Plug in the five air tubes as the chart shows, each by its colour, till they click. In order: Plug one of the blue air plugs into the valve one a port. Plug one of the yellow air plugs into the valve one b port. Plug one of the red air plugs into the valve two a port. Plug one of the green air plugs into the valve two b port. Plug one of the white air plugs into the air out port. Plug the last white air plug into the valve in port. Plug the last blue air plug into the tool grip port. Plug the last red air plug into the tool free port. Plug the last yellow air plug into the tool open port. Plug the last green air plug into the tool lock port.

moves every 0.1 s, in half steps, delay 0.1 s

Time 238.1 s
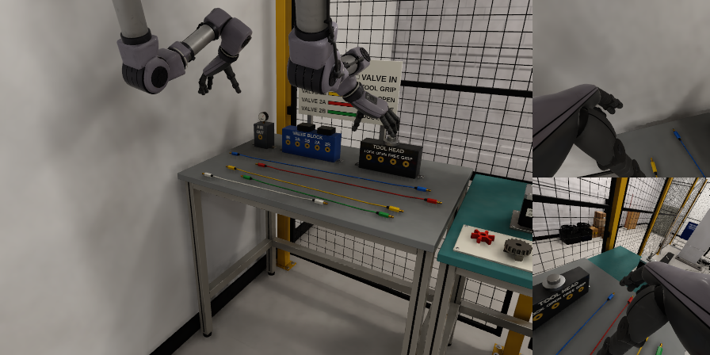C523 R582585547514593534596495473096t515488623i526605624m505606625r484606622l460602603e525527460 L462561590513594531592500461096t515512623i526395624m505394625r484394622l460398603e424535507

hold
Lm500502500
Lm500519499r501511501l501502501
Lm500544485r504542494l505524507
Lm500554462r505562467l511553495
Li500501500m500539457r503549448l512559467
Lm500516470r501520459l507536454
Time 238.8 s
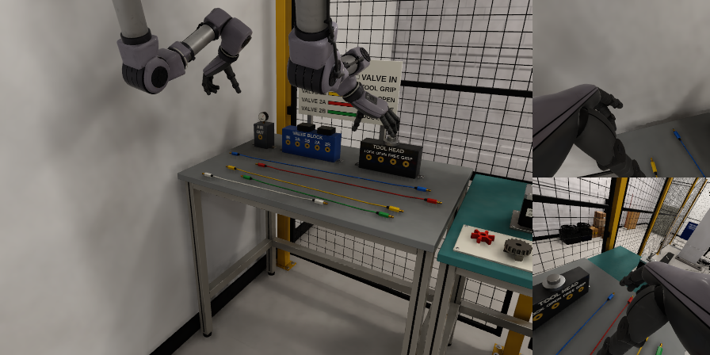C523 R582585547514593534596495473096t515488623i526605624m505606625r484606622l460602603e525527460 L462561590513594531592500461073t515512623i526395625m505453590r489458589l472454596e424535507

Lm500504488r500503481l501509467
Li500499500m500501494r500501493l499498486
Lm500500496r500500495l500499494
Rm500498500
Rm500481499r501490501l500498501
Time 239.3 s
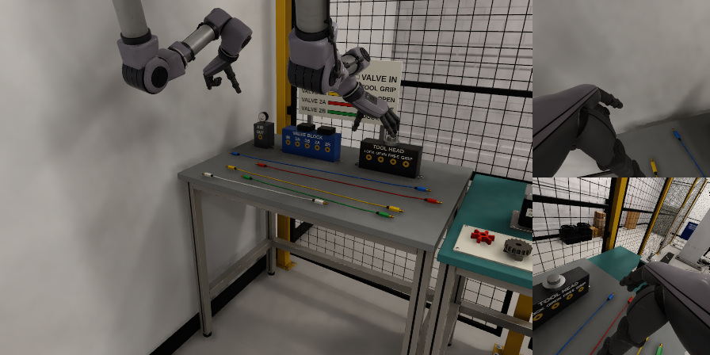C523 R582585547514593534596495473096t515488623i526605624m505606625r484606622l460602603e525527460 L462561590513594531592500461072t515512623i526395624m505456575r489460567l473462560e424535507

Rm500456485r504458494l505476507
Rm500446462r505437467l511447495
Ri500499500m500461457r503451447l512441467
Rm500484470r501480455l507464454
Rm500496488l501491467
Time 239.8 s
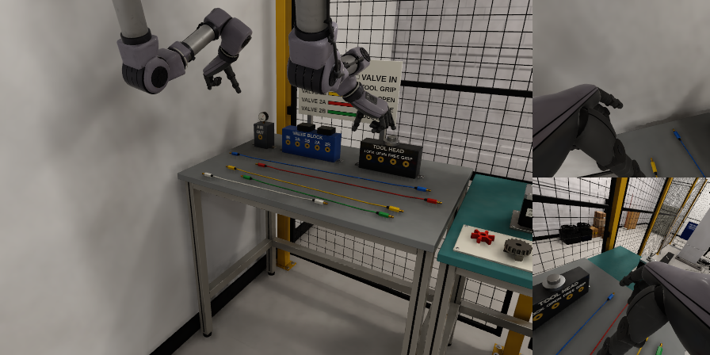C523 R582585547514593534596495473071t515488623i526604625m505544581r489540573l474536575e525527460 L462561590513594531592500461072t515512623i526395625m505456575r489460567l473463560e424535507

Ri500501500m500499494r500500493l499502486
Ri500499501m500500496l500501494
R510496500503502495500t500503501i499492501r500500499 L497498503506498499500t500497501i500504501
R525490500507504487500t500507501i499488501 L491496510515494499500t500493501i499507501
R539482499511506480500t500510501i499488500 L486492517523490499500t500490501i499509501
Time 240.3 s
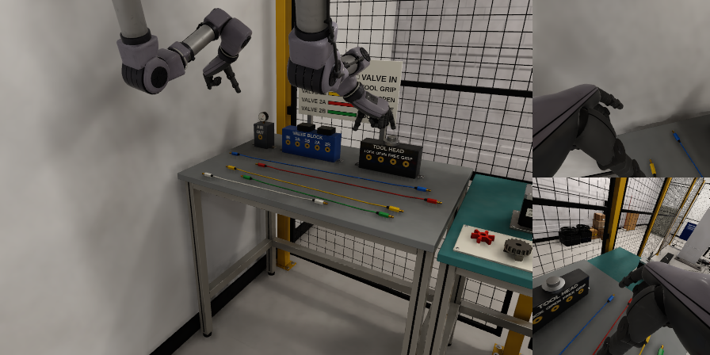C523 R585584547518592536596492472064t515491624i525596626m505544575r489540566l473538560e525527459 L461561592512593535593502463066t515509624i525400626m505456575r489460567l473463560e424535506

R551474499515508473500t500511500i499490495 L483488521530488497500t500489500i499509500
R559466501519506470500t500510498i499490491 L482484525536488496500t500490498i499510497
R559462501522504468500t500510493i499491487 L482482525538490496500t500490493i499510493
R557460501522502466500t500510489i499491489 L482478523538490496500t500490489i499510489
R551458501522500466500t500510486i499491493 L483474519538492496500t500490486i499509487
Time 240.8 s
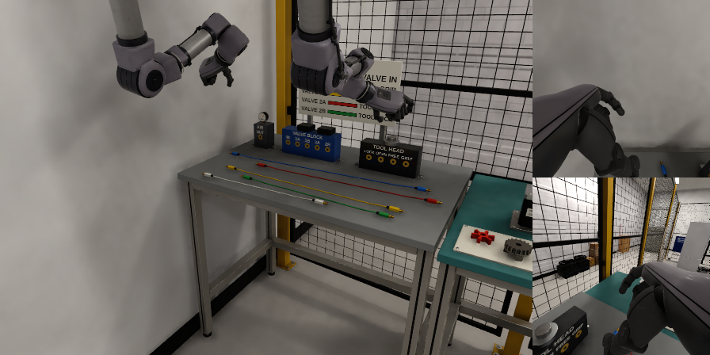C523 R600575548543576549589473465037t515509618i524578612m505544575r489540566l473538560e527528458 L456556599510577563596508474039t515491618i524417619m505456575r489460567l473463560e422536501

R546456504522496466500t500510491i499491498 L486472517540494495500t500490491i499509491
R541452507522492468500t500510495i499490499 L487472513540496495500t500490496i499509496
R535450510521488470500t500510499i499489500 L489468512541498493500t500490499i499510499
R530450511523486470500t500510500i499495500 L490466510541498493500t500490500i499510500
R526452512521482472500t500509500i499495500 L490464506539500492500t500491500i499505500
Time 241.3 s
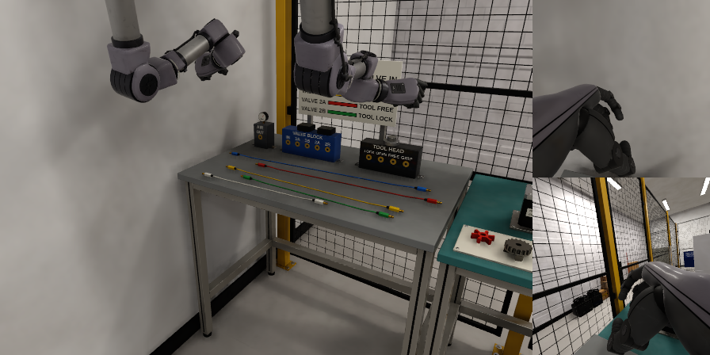C523 R611561551556550566582456465013t515525609i522563610m505544575r489540566l473538560e528528456 L453546603511549586598511481015t515475609i523433610m505456575r489460567l473463560e420538495

R519454515518478473500t500507500 L493462505539504492500i499505500
R512454517518474475500t501497499i500496499m500500499r500500499l500500499 L496460501539508492500t500501500i500501500
R506460518515470479500t501504497i499490495m500500497r500500497l500500498 L501462496539510492500t500501498i499508497m500500498r500500498l500500499
R500468518510468484500t500498500i500501500m500499500r500500501l500500501 L504462493537510492500t500504499i500502500m500500499r500500499l500500499
R494480519505464489500t499502501m500500501r500500501l500500501 L507460489537514492500t500499500l500500501
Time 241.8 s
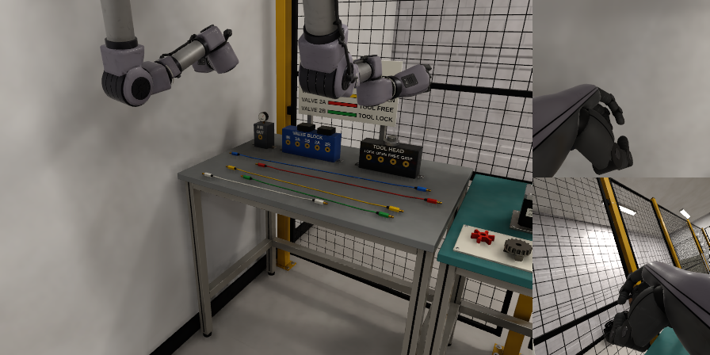C523 R614550556545530584580444478003t516531607i522555607m505543573r489540565l473537559e531529455 L453535603520517597597511478008t515471608i522441608m505456573r489460565l473462559e417539488

R485496521497462493500t499501501 L507460485537518492500t500498500i500501500m500500501l500500501
R481514520490462500500 L511462480534520494500t501489496i499509495m500500498r500500499l500500499
R478530515485466505500t500501500 L515466479530522493500t500499500i500499500m500500501r500500501l500500499
R473538512482468506500 L518466475530524493500t500500501m500500501
R469542509482468508500 L518470473526526494500l500500501
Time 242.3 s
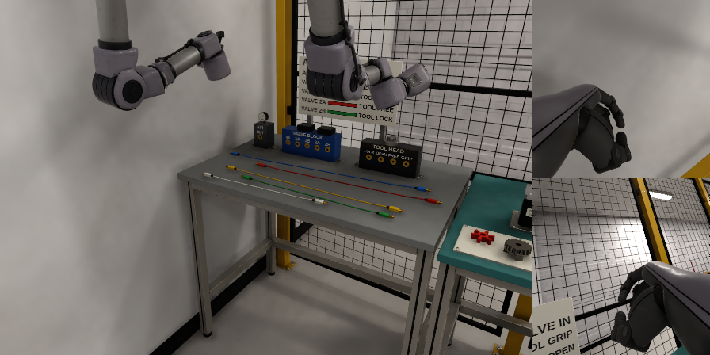C523 R607554562515538591582443510005t515532608i522561609m505544574r489540566l473537560e534530451 L457524598538486592592513464004t516467608i522441609m505456574r489460566l473463559e415539480

R470542505482470508500 L521476472522528495500
R471542502480472508500 L523480470520530494500
R466546496479470510500 L526484465517534496500
R467548490477470511500 L529486462515536497500
R471548481475470513500 L532490458511538498500
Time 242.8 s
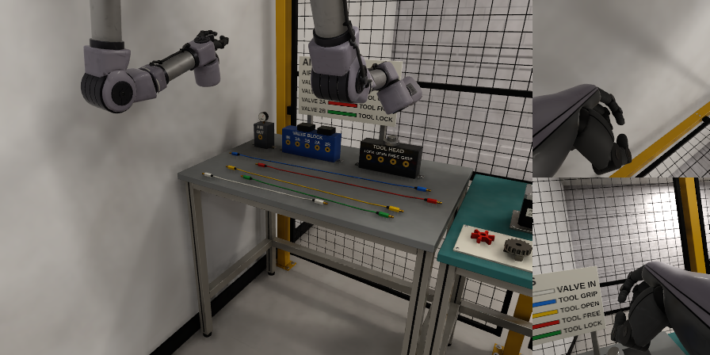C523 R598567561488554583579455541005t515532608i522561609m505544574r489540566l473537560e537531449 L465518589561470574579518442005t516468608i522439609m505456574r489460566l473463560e411539472

R479548475472476514500 L533498456506540499500
R490548465468482513500 L535510453500538502500
R501548459466488515500 L536520451495538505500
R515542452464496514500 L536528451490536510500
R522540448462504512500 L537534447487536513500
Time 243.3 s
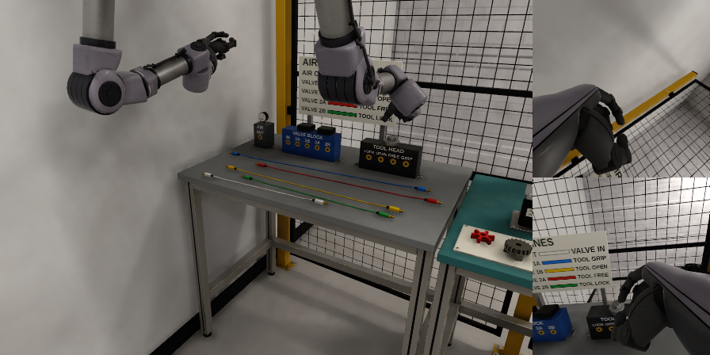C523 R595580551469572562576480562005t515532608i522561609m505544574r489540566l473537560e540531447 L475521576583474549555518418005t516468608i522439609m505456574r489460566l473463560e408537462

R523538444463510510500 L538538443484534515500
R528534441463512510500 L539544439484534515500
R534528442465516508500 L535544436484534515500
R535524444466518506500 L532544431484534517500
R534520442467522503500 L527544426484534517500
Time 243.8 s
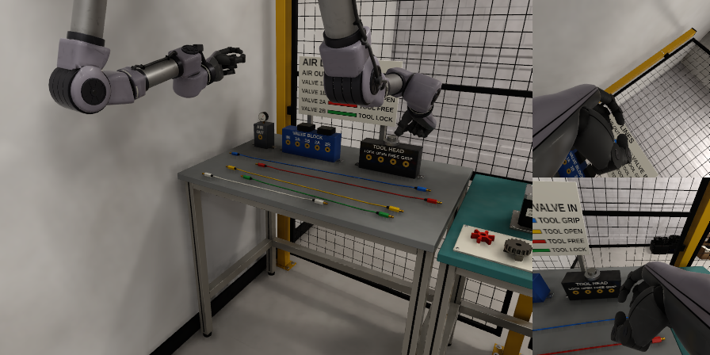C523 R603589535468586540584507554005t515532608i522561609m505544574r489540566l473537560e542531445 L485533558597491524525510404005t516468608i522439609m505456574r489460566l473463560e405534453

R534516440469524501500 L521542425482534514500
R535514438469526499500 L516542424480532514500
R537508439472526498500 L509540426478530514500
R538502441472528496500 L502538431474528515500
R536498441475530494500 L493538439472524516500
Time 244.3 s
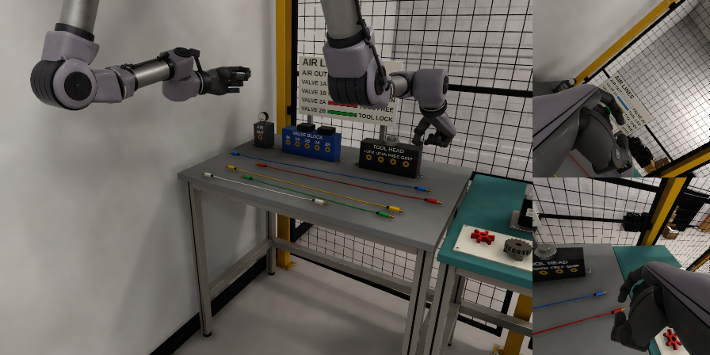C523 R613592517476594522594517529005t515532608i522561609m505544574r489540566l473537560e544531443 L489545538600505497498491400005t516468608i522439609m505456574r489460566l473463560e402530443

R536492443477530493500 L488540446470518516500
R536488443478530491500 L483542451467514517500
R535484444478532487500 L476540453467510519500
R534482448481532485500 L473538457467508519500
R532482450483530486500 L471540456466504521500
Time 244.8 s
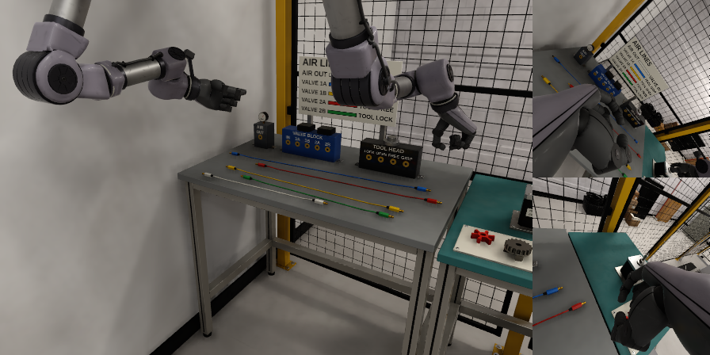C523 R623589502490599509599510498005t515532608i522561609m505544574r489540566l473537560e545531441 L484556524597517482490461408005t516468608i522439609m505456574r489460566l473463560e399526436

R529480455485526486500 L468538460468502523500
R523480464487522487500 L465536463468498523500
R516486477490516490500 L461534464468496523500
R507494489 L459532464470494524500
L457532465470492524500
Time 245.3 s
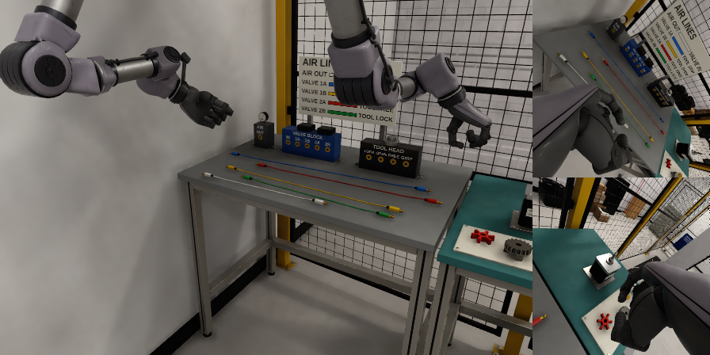C523 R629585494500600500598500480005t515532608i522561609m505544574r489540566l473537560e546531441 L474565514592531477503435424005t516468608i522439609m505456574r489460566l473463560e398521430

R500500500 L454530467472490524500
L452528468471490526500
L452524468473488527500
L449522470476486525500
L451520472478484526500
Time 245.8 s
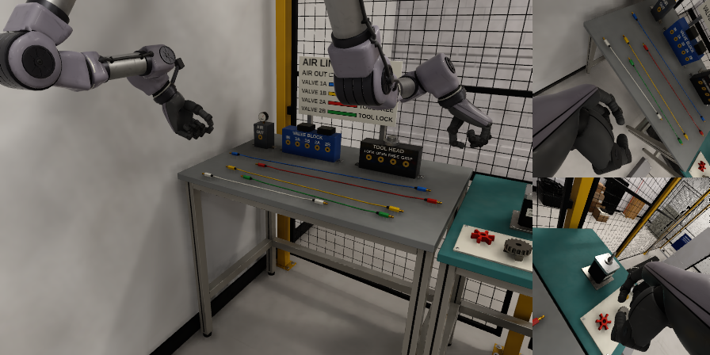C523 R629585493500600500598500480005t515532608i522561609m505544574r489540566l473537560e546531441 L461573505586546478527422444005t516468608i522439609m505456574r489460566l473463560e396517425

L454514477480484524500
L463510481483488519500
L472506487489492514500
L485502494
hold
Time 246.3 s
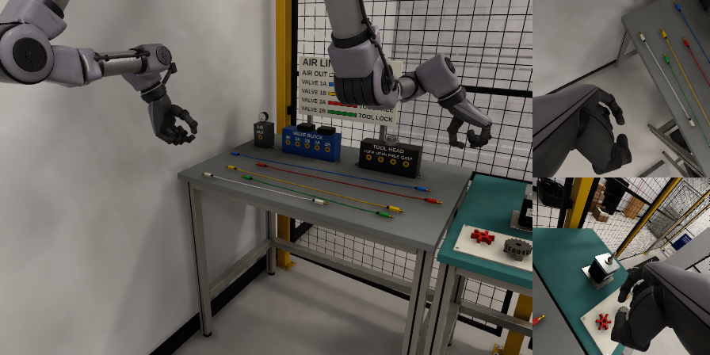C523 R629585494500600500598500480005t515532608i522561609m505544574r489540566l473537560e546531441 L452576501581556480544421457005t516468608i522439609m505456574r489460566l473463560e395515423

L500500500500500500500
hold
B500500501
B501502507
B503504516
B505506526
B506508535
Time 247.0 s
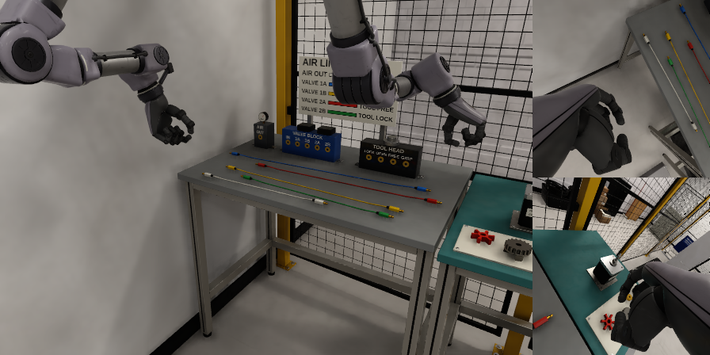C523 R626585502500600500599500484005t515532608i522561609m505544574r489540566l473537560e545531446 L449576502581556483546421459005t516468608i522439609m505456574r489460566l473463560e395515422

B507510544
B509512553
B510513560
B511515566
B512517571
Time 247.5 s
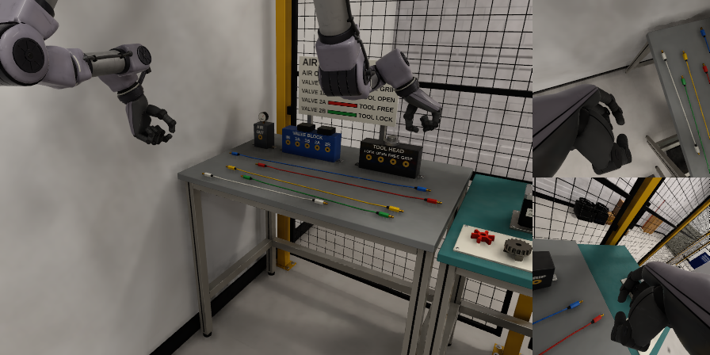C523 R607585539500600500600500504005t515532608i522561609m505544574r489540566l473537560e539531469 L433576505583555500553421469005t516468608i522439609m505456574r489460566l473463560e397515416

B512518576
B513519580
L500502498 B513519584
B514520585
B513519583
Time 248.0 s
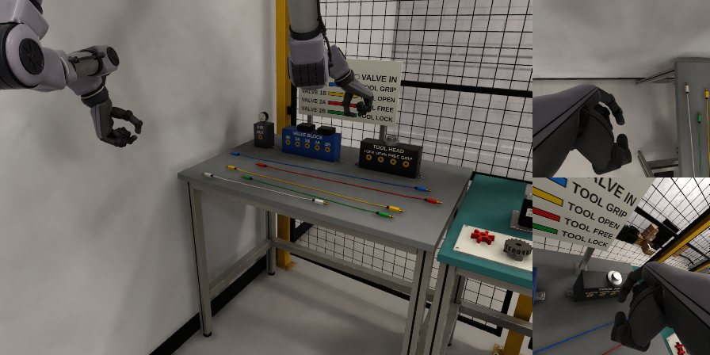C523 R566585587500600500594500533005t515532608i522561609m505544574r489540566l473537560e521531500 L410576503580555524559421486005t516468608i522439609m505456574r489460566l473463560e400515407

B513519583
B513519581
B513518577
B512517572
B511516567
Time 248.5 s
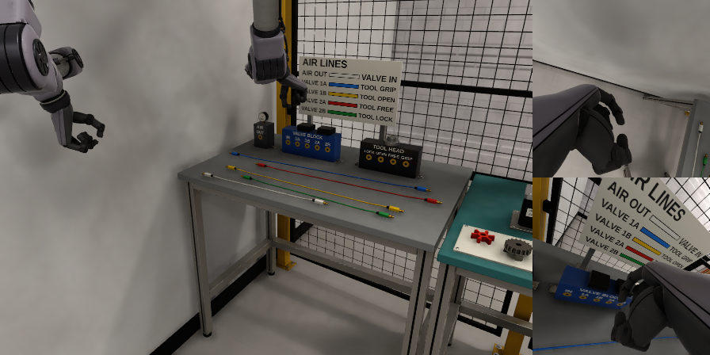C523 R513585620500600500581500559005t515532608i522561609m505544574r489540566l473537560e496531524 L388576495570555546561421503005t516468608i522439609m505456574r489460566l473463560e407515400

B509514560
B508512554
B508510546
B507508537
B505506528
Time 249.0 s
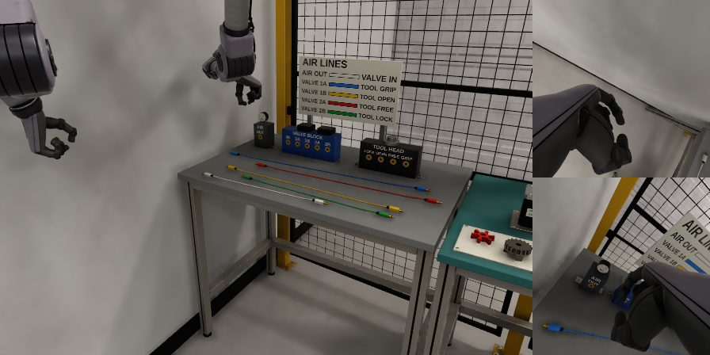C523 R475585633500600500569500573005t515532608i522561609m505544574r489540566l473537560e476531535 L376576486560555558559421515005t516468608i522439609m505456574r489460566l473463560e412515397

B503504518
R502500498 B501502508
hold
hold
hold
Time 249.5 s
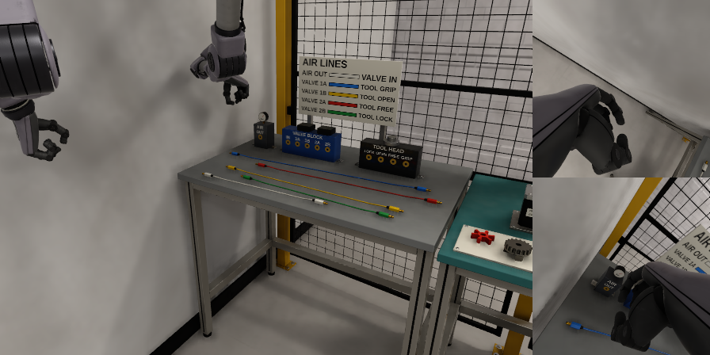C523 R469585634500600500566500575005t515532608i522561609m505544574r489540566l473537560e473531536 L374576484558556560559421517005t516468608i522439609m505456574r489460566l473463560e413515396

hold
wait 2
R500506500 L500506500
R500518500e500518500 L500518500e500518500
R500530500e500534500 L500530500e500534500
R500544500e500544500 L500542500e500544500
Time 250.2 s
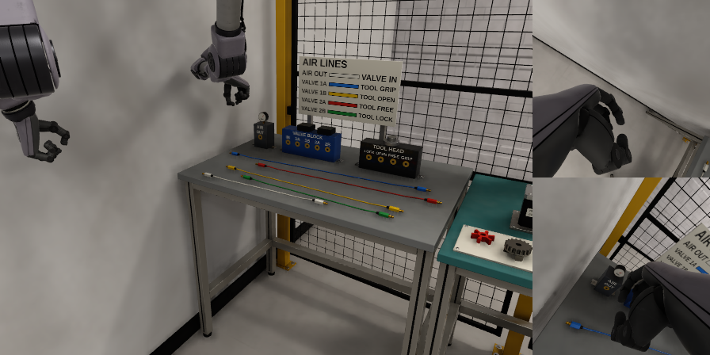C523 R469588634500600500566500575005t515532608i522561609m505544574r489540566l473537560e473534536 L374579484558556560559421517005t516468608i522439609m505456574r489460566l473463560e413518397

R500552500e500542500 L500552500e498544500
R500548500e500542500 L500550500e498542500
R500546500e500542500 L500546500e500542500
R500544500e500542500 L500544500e500542500
R500540500e500542500 L500538500e500542500
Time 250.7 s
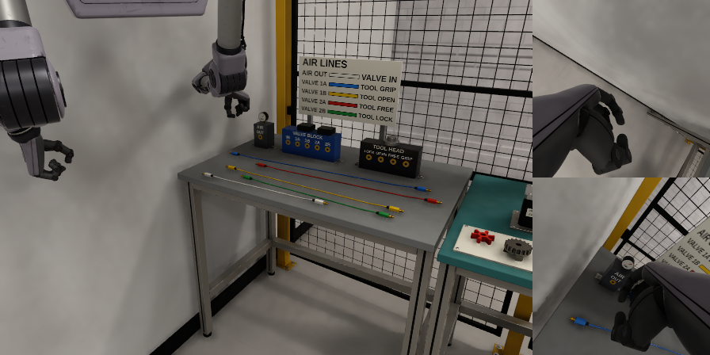C523 R469600634500600500566500575005t515532608i522561609m505544574r489540566l473537560e473545536 L374591484558555560559421517005t516468608i522439609m505456574r489460566l473463560e412530397

R500540500e500542500 L500540500e500542500
R500540500e500542500 L500542500e500542500
R500540500e500542500 L500542500e500542500
R500542500e500544500 L500542500e500542500
R500542500e500542500 L500542500e500542500
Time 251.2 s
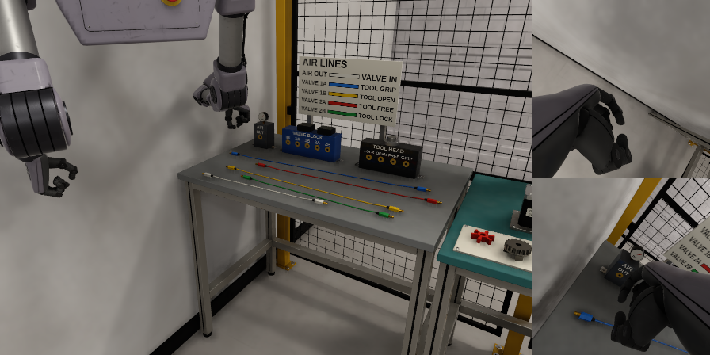C523 R469611634500600500566500575005t515532608i522561609m505544574r489540566l473537560e473557536 L374602484558555560559421517005t516468608i522439609m505456574r489460566l473463560e412541397

R500536500e500542500 L500536500e502540500
R500526500e500540500 L500526500e502538498
R500510500
L500502500
hold
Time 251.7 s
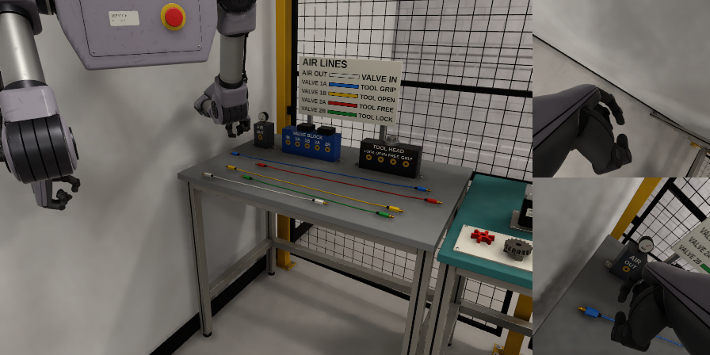C523 R469618634500600500566500575005t515532608i522561609m505544574r489540566l473537560e473564536 L374609484558556560559421517005t516468608i522439609m505456574r489460566l473463560e413548396

hold
hold
R501520504
R505540507500502500500
R508560512500504500500
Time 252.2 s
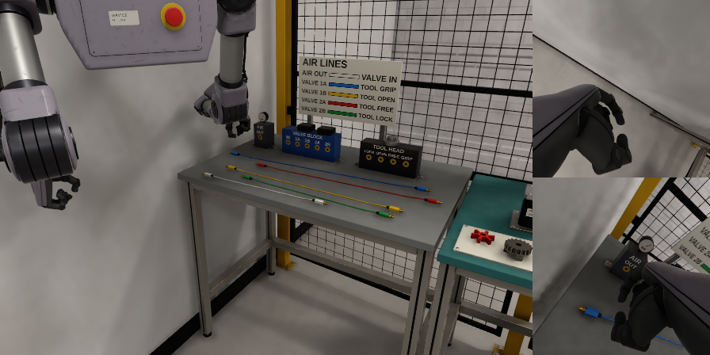C523 R469620634500600500566500575005t515532608i522561609m505544574r489540566l473537560e472563537 L374609484558556560559421517005t516468608i522439609m505456574r489460566l473463560e413548396

R509570514500506500500
R506566512
R503554505
R502546500
R500536498
